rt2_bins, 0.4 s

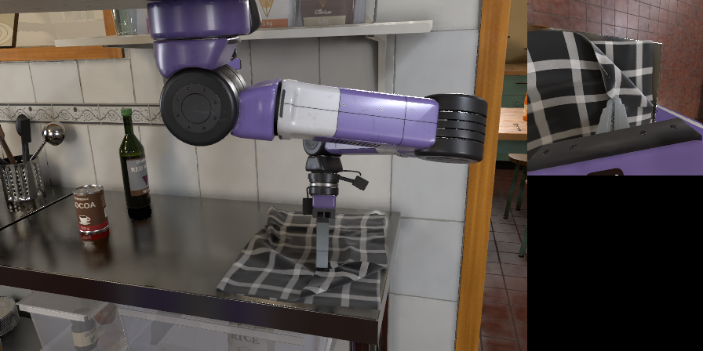R 568 81 914, -22 -26 -94, -48 -81 34, 3. Camera 56 -740 1416, 41 86 -30, 90 -44 -5

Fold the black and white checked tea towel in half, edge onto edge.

0 129 131 123 126 128 128 179
